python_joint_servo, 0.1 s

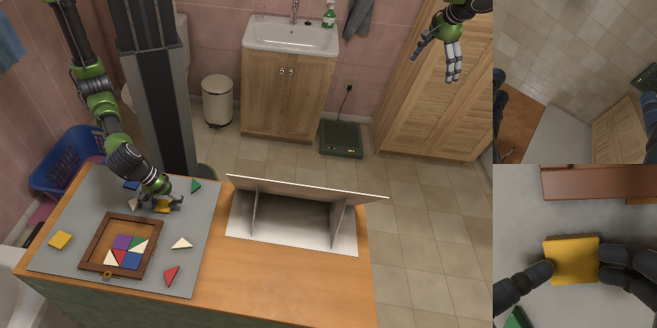R joints -8 -1 93 34 -71 120, 488 -103 22, 0 0 -100, -45 -89 0, 37, tips 0 -27 129, 12 27 131, -12 27 131. L joints 45 90 1 -29 -110 -48, 546 752 415, 10 11 -99, -99 0 -10, 126, tips 0 75 145, 12 -74 147, -12 -74 147. Torso joints 781. Base. Camera 1108 -77 897, -60 26 -75, 36 93 3
right.servo_j([-0.140, -0.010, 1.628, 0.595, -1.235, 2.089])
right.gripper.move(0.037)
right.move_thumb(0.000, -0.027, 0.129)
right.move_index(0.012, 0.027, 0.131)
right.move_middle(-0.012, 0.027, 0.131)
left.servo_j([0.781, 1.570, 0.010, -0.505, -1.924, -0.835])
left.gripper.move(0.126)
left.move_thumb(0.000, 0.075, 0.145)
left.move_index(0.012, -0.074, 0.147)
left.move_middle(-0.012, -0.074, 0.147)
torso.move(0.781)
base.move(0.000, 0.000, 0.000)

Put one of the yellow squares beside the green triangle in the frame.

right.servo_j([-0.139, -0.014, 1.663, 0.590, -1.260, 2.106])
right.gripper.move(0.022)
right.move_thumb(0.000, -0.017, 0.125)
right.move_index(0.012, 0.019, 0.128)
right.move_middle(-0.012, 0.019, 0.128)
left.servo_j([0.781, 1.570, 0.009, -0.505, -1.923, -0.834])
